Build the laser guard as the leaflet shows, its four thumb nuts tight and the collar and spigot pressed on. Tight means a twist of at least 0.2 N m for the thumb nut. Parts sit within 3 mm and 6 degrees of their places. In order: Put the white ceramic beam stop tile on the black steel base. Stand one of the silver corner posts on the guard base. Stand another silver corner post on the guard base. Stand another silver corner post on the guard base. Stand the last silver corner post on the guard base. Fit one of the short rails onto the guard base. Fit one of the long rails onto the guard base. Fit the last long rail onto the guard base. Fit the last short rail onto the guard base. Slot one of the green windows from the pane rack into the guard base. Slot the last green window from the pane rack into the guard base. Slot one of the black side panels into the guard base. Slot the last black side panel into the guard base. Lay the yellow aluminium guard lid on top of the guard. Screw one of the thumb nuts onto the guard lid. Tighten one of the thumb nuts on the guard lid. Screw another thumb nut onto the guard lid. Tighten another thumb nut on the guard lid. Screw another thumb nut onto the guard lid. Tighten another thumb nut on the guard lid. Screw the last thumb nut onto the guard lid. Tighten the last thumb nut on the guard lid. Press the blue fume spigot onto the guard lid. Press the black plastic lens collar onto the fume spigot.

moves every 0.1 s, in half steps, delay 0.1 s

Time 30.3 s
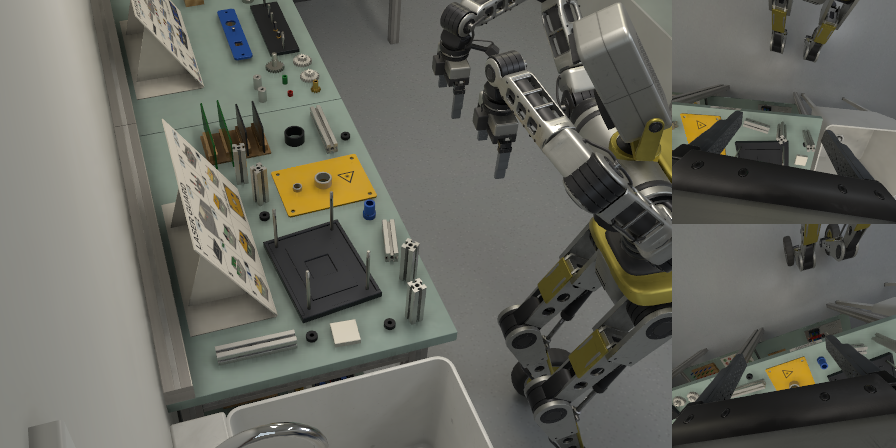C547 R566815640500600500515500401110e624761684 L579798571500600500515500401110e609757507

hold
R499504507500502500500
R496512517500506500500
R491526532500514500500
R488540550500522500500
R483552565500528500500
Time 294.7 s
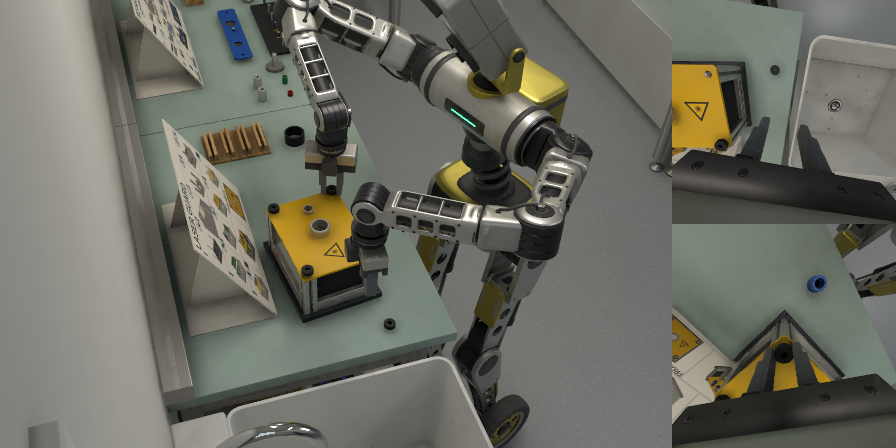C547 R497842592499600500597501477024e479760657 L514827510500600500517500402040e584771492

R500500500500612500500
R500500500500612500500
R500500500500612500500e505486496
R502500499500612500500
R502500499500612500500
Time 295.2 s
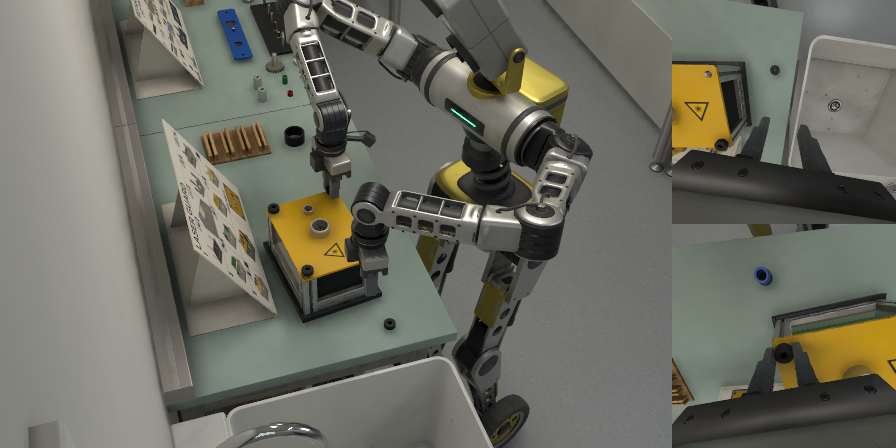C547 R497842593500600501531501405024e480756655 L514826510500600500517500402040e584771492

R502500499498612501500
R502500499500614500500e506488498
R502500499500614500500e497506503
R502500499498612501500
R502500499500612500500e502494499
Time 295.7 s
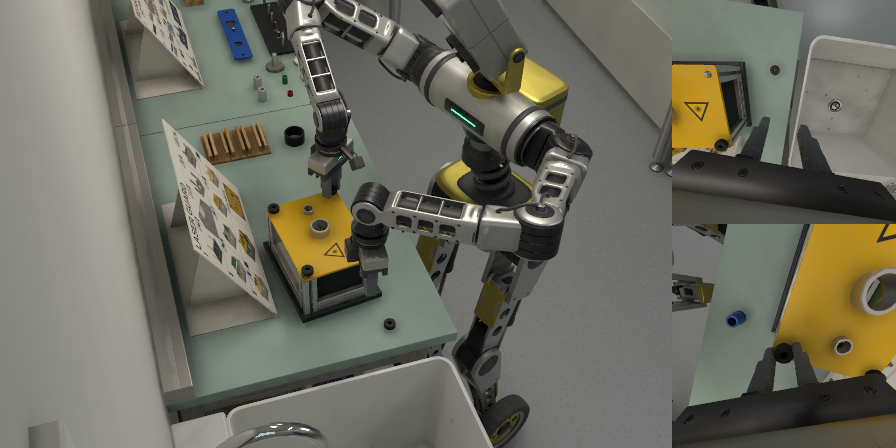C547 R497842593500600501434501425024e482753654 L514827510500600500517500402040e584771492

R501500497500612500500e496504501
R501500497498612501500
R501500497500612500500e502494499
R501500497500612500500e497506503
R501500497498614501500
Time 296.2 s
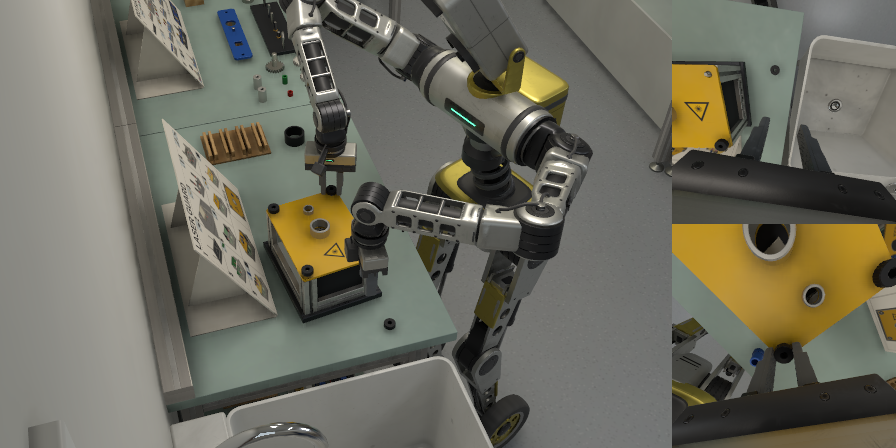C547 R497842593501600501402500519024e482752653 L514827510500600500517500402040e584771492

R501500497498612501500e499502503
R499500498500612500500e497506503
R499500498500612500500
R499500498500612500500e498502501
R499500498500612500500e497506503
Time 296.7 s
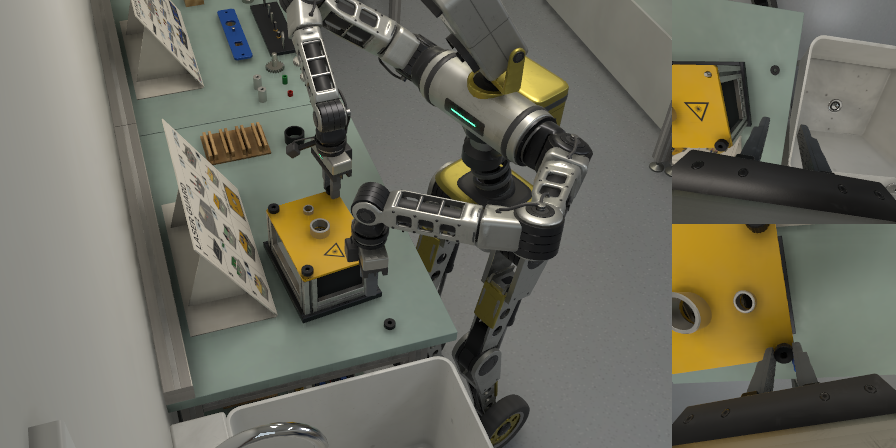C547 R497842593501600500466500594024e482752654 L514826510500600500517500402040e584771492

R499500498500614500500
R499500498500614500500e500502500
R499500498500612500500e496506501
R500500500500612500500
R500500500500596500500e508486493
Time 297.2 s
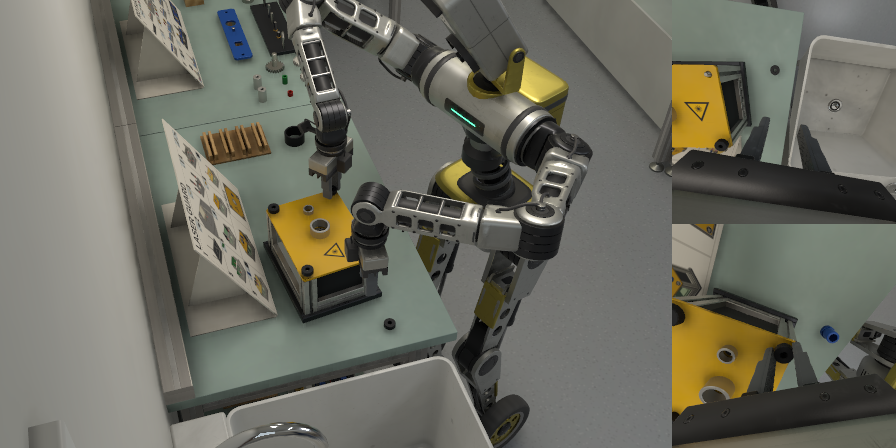C547 R497842592500600499563500577024e482753654 L514826510500600500517500402040e584771492

R500500500500554500500
hold
hold
R500500500500500500510
R500500500500500500509
